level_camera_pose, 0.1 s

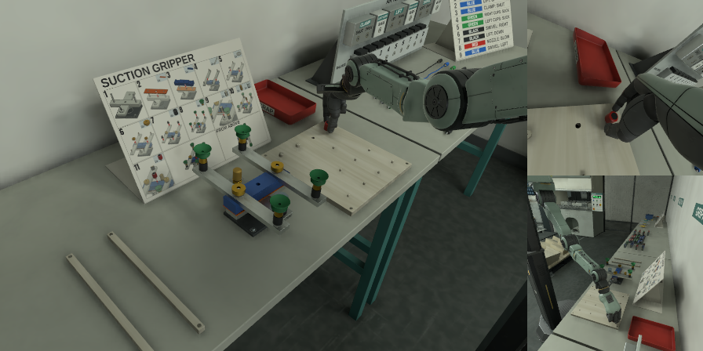R 235 644 1077, 0 100 2, -10 -2 99, 18, tips 20 30 149, 20 82 150, 8 53 90, -13 48 79. Base. Camera 669, 4 62 78, 100 -6 0
R559661519500600502490498599018t500500500i500500500m500500500r500500500 B500500500

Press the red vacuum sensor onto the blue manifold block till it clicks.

R559662519500600502491498600006t500509500i501490500
